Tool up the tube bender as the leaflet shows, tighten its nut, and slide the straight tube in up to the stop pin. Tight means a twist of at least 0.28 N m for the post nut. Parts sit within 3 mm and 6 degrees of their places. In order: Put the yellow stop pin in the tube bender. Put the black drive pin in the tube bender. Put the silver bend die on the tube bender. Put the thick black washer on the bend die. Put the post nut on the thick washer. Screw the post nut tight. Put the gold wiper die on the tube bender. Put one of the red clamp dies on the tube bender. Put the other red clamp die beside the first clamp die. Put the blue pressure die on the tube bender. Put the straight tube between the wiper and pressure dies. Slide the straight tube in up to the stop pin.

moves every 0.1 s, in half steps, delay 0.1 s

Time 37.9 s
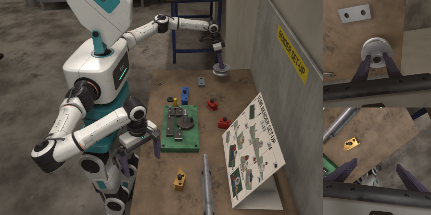C538 R467708439499600500424499435128e403664409 L576737664526597497506502600043e485662660

L454470398497526500500
L449468394498528501500e474484519
L446468391500530500500e479480512
L446468391500530500500
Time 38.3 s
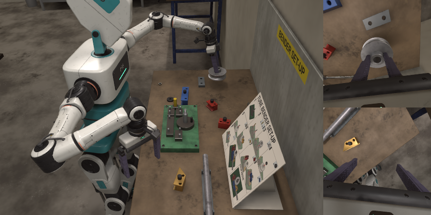C538 R467708439499600500424499435128e403664409 L566732642524597491526502597043e478659666

L446468394498528501500
L445468396498528501500
L446470394497530500500
L448470390497530500500
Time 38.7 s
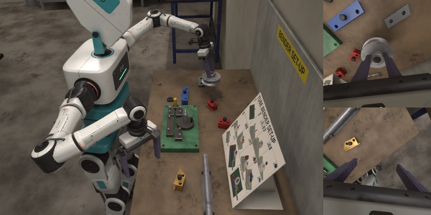C538 R467708439499600500424499435128e403665409 L555726619522597486546502589043e477656667

L447468392498530501500e520480480
L444468395500530500500e522476476
L445466396500528500500e525474473
L447466395498528501500e532472462
